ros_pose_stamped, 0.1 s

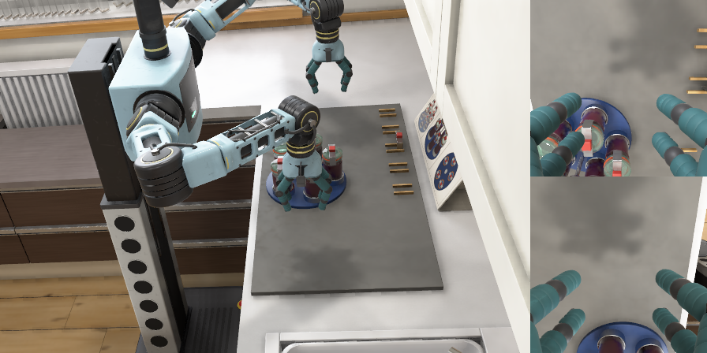R 402 -314 162, 0 0 -100, -100 0 0, 59, tips 19 -38 131, 19 38 131, -19 38 131, -19 -38 131. L 471 115 214, 0 0 -100, 100 0 0, 60, tips 18 38 131, 19 -38 131, -19 -38 131, -19 38 131. Base. Camera 456 -1433 1064, -10 80 -59, 99 5 -9
right_pose: {position: {x: 0.4023, y: -0.3136, z: 0.1624}, orientation: {x: -0.706, y: 0.709, z: 0.001, w: 0.000}}
right_gripper: {position: 0.0594}
right_thumb: {thumb_x: 0.0185, thumb_y: -0.0379, thumb_z: 0.1311}
right_index: {index_x: 0.0186, index_y: 0.0377, index_z: 0.1313}
right_middle: {middle_x: -0.0186, middle_y: 0.0376, middle_z: 0.1309}
right_ring: {ring_x: -0.0186, ring_y: -0.0377, ring_z: 0.1310}
left_pose: {position: {x: 0.4712, y: 0.1147, z: 0.2137}, orientation: {x: -0.707, y: -0.707, z: 0.000, w: 0.001}}
left_gripper: {position: 0.0595}
left_thumb: {thumb_x: 0.0184, thumb_y: 0.0381, thumb_z: 0.1308}
left_index: {index_x: 0.0186, index_y: -0.0377, index_z: 0.1312}
left_middle: {middle_x: -0.0186, middle_y: -0.0377, middle_z: 0.1309}
left_ring: {ring_x: -0.0186, ring_y: 0.0376, ring_z: 0.1310}
base: {forward: 0.0000, left: 0.0000, turn_left: 0.000}

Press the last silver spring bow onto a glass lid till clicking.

right_pose: {position: {x: 0.4022, y: -0.3126, z: 0.1628}, orientation: {x: -0.706, y: 0.709, z: 0.000, w: 0.000}}
right_gripper: {position: 0.0596}
right_thumb: {thumb_x: 0.0185, thumb_y: -0.0378, thumb_z: 0.1310}
right_index: {index_x: 0.0186, index_y: 0.0375, index_z: 0.1311}
right_middle: {middle_x: -0.0186, middle_y: 0.0378, middle_z: 0.1307}
right_ring: {ring_x: -0.0186, ring_y: -0.0379, ring_z: 0.1308}
left_pose: {position: {x: 0.4712, y: 0.1157, z: 0.2135}, orientation: {x: -0.707, y: -0.707, z: 0.000, w: 0.001}}
left_gripper: {position: 0.0596}
left_thumb: {thumb_x: 0.0184, thumb_y: 0.0383, thumb_z: 0.1308}
left_middle: {middle_x: -0.0186, middle_y: -0.0379, middle_z: 0.1309}
left_ring: {ring_x: -0.0186, ring_y: 0.0384, ring_z: 0.1308}
base: {forward: 0.0000, left: -0.0016, turn_left: -0.004}
